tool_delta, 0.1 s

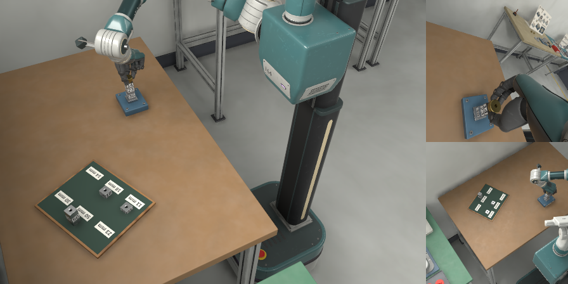R -257 861 1083, -2 100 -1, 22 1 98, 19, tips 14 29 124, 24 64 125, 5 63 124, -10 41 57, -22 40 52. Base. Camera 975, 1 73 68, 100 -1 0

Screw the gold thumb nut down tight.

R500500500500500552485t505524491i498487496m500490496r499501499l500500500 B500500500
